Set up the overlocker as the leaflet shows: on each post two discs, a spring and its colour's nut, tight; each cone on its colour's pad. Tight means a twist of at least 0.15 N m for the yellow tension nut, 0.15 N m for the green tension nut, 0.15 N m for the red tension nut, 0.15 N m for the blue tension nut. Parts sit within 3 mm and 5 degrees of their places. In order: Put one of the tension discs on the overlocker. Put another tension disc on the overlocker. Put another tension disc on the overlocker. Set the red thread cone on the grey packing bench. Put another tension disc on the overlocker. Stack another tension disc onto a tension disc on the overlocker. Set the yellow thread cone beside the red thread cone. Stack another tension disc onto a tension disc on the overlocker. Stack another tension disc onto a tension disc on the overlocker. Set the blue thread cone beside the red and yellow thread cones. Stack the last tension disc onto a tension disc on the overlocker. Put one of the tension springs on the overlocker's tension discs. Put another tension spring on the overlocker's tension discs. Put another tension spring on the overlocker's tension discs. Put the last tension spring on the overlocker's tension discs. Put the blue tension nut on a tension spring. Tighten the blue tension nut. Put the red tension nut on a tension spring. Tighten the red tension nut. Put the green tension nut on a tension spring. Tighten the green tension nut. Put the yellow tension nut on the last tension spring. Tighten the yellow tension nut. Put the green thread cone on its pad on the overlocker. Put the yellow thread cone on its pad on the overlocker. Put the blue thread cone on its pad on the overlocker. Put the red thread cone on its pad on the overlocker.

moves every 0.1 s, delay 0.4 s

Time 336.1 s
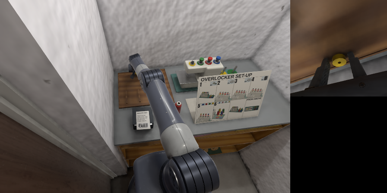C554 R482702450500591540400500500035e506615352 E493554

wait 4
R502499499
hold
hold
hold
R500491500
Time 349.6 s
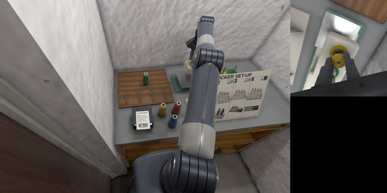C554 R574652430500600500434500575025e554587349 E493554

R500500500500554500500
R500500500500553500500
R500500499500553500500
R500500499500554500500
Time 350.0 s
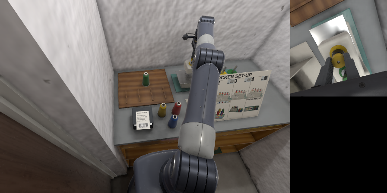C554 R574652431500600500509500600025e554587349 E493554

R499500499500553500500
R499500499500551500500
R499500499500535500500
R499500499500514500500
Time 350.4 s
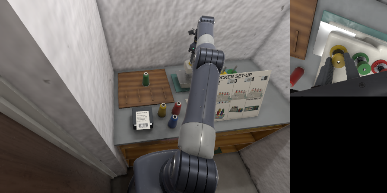C554 R574652430500600500579500562025e554587349 E493554

hold
hold
R499500499500493500515
R499500499500483500512
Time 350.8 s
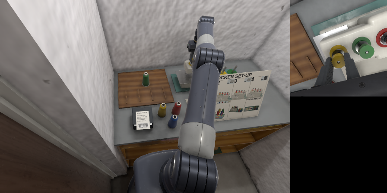C554 R574652431500600500600500505025e554586348 E493554

R500499499500468500500
R500498499500456500500
R500499499500451500500
R500499499500449500500
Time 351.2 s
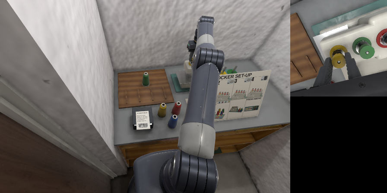C554 R574652430500600500599500512033e554586348 E493554

R500499499500449500500
R500499498500450500500
R500500498500450500500
R500499499500448500500
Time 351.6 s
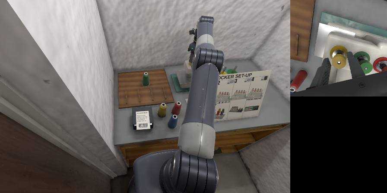C554 R574652431500600500571500571037e554587349 E493554

R500499500500449500500
R500500499500450500500
R500500499500449500500
R500499499500449500500
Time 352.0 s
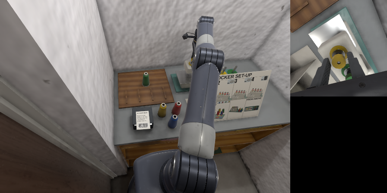C554 R574652430500600500491500600037e554587349 E493554

R500499499500449500500
R500499499500449500500
R500498499500449500500
R500499498500449500500
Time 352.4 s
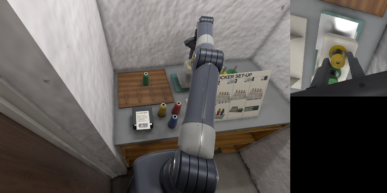C554 R574652431500600500431500572037e554587349 E493554

R500499498500449500500
R500499499500450500500
R500499499500450500500
R500499499500449500500
